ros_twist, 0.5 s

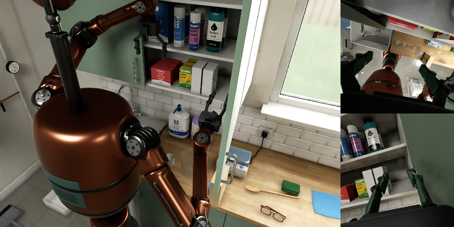R 468 -413 606, 95 0 31, 0 -100 0, 57. L 510 -18 724, 0 0 -100, 0 -100 0, 138. Camera -554 -630 1261, 73 34 -60, 42 -91 0

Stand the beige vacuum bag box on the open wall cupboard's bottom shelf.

right_twist: {linear: {x: -0.063, y: -0.013, z: -0.152}, angular: {x: -0.01, y: -0.02, z: 0.01}}
right_gripper: {position: 0.057}
left_twist: {linear: {x: 0.000, y: 0.000, z: 0.000}, angular: {x: 0.00, y: 0.00, z: 0.00}}
left_gripper: {position: 0.138}
